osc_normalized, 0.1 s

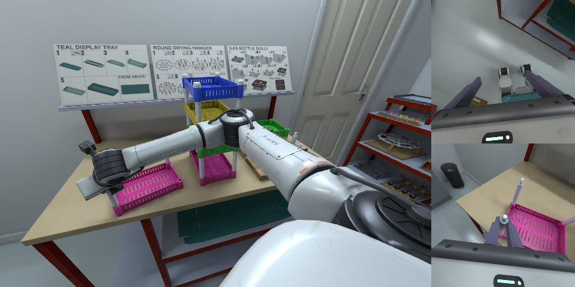R 655 -139 135, 71 0 -71, 0 -100 0, 18. L 281 117 232, 0 0 -100, 0 -100 0, 128. Base. Head -51 30. Camera 127 -70 529, 55 -67 -50, -77 -63 0

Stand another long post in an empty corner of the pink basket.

[-0.001, -0.001, -0.015, 0.000, 0.000, 0.000, 0.99, 0.000, 0.000, 0.000, 0.000, 0.000, 0.000, -1.00, 0.000, 0.000, 0.000, 0.000, 0.000]
